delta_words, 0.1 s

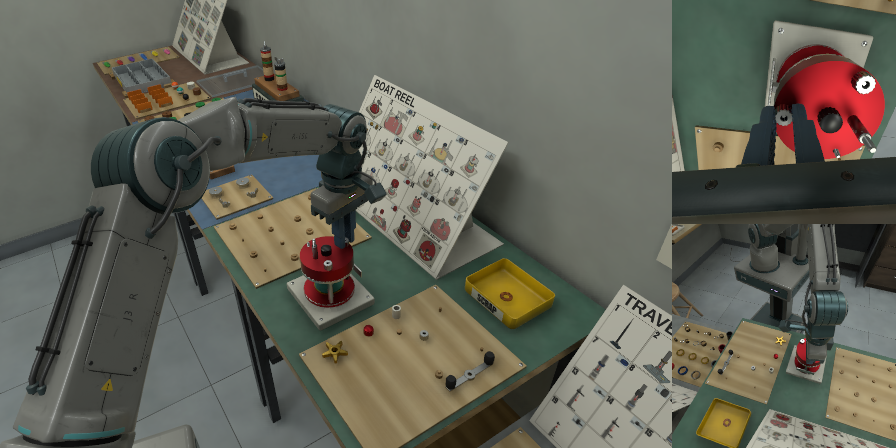R -17 607 748, -1 100 0, -72 -1 -70, 14. Camera 731, -3 61 79, 100 5 0

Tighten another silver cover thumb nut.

R right 1 tipnear 1 cw 28 close 14
